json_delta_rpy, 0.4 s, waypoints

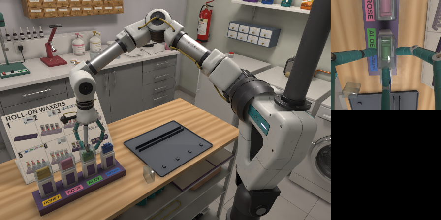R 576 -281 168, 2 0 -100, 3 -100 1, 38, tips 0 -26 198, 23 14 199, -21 12 198. Base. Camera 395 517 811, -13 -86 -49, -99 11 6

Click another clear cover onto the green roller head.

{"arm": {"position": {"x": -0.1, "y": 0.1, "z": 0.8}, "grip": 0.26, "thumb": {"thumb_x": 0.0, "thumb_y": -2.6, "thumb_z": 0.0}, "index": {"index_x": 3.0, "index_y": 2.0, "index_z": 0.0}, "middle": {"middle_x": -4.0, "middle_y": 2.9, "middle_z": 0.1}}, "base": {"forward": -0.3, "left": 0.0, "turn_left": 0.0}}
